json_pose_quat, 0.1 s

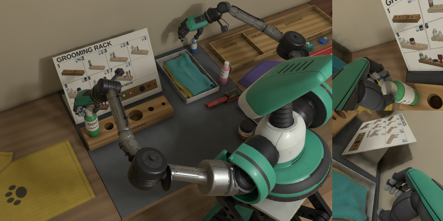R 690 -286 161, 28 6 -96, 51 83 20, 40, tips 15 20 124, 21 74 125, 4 74 125, -13 74 122, -28 76 109. L 668 318 190, 2 3 -100, -96 -29 -2, 21, tips 15 -31 124, 21 -66 125, 5 -67 126, -13 -61 122, -28 -63 109. Base. Camera -115 798 1272, 41 -48 -77, -74 -67 3
{"right": {"position": [0.690, -0.286, 0.161], "rotation": [0.126, 0.278, 0.950, 0.071], "gripper": 0.040, "thumb": [0.015, 0.020, 0.124], "index": [0.021, 0.074, 0.125], "middle": [0.004, 0.074, 0.125], "ring": [-0.013, 0.074, 0.122], "little": [-0.028, 0.076, 0.109]}, "left": {"position": [0.668, 0.318, 0.190], "rotation": [0.016, -0.804, 0.595, 0.002], "gripper": 0.021, "thumb": [0.015, -0.031, 0.124], "index": [0.021, -0.066, 0.125], "middle": [0.005, -0.067, 0.126], "ring": [-0.013, -0.061, 0.122], "little": [-0.028, -0.063, 0.109]}, "base": [0.000, 0.000, 0.000]}

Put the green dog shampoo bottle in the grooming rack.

{"right": {"position": [0.690, -0.286, 0.162], "little": [-0.028, 0.077, 0.109]}, "left": {"position": [0.668, 0.318, 0.185], "gripper": 0.006, "thumb": [0.018, -0.055, 0.115], "index": [0.020, -0.052, 0.121], "middle": [0.005, -0.056, 0.122], "ring": [-0.013, -0.062, 0.122]}}
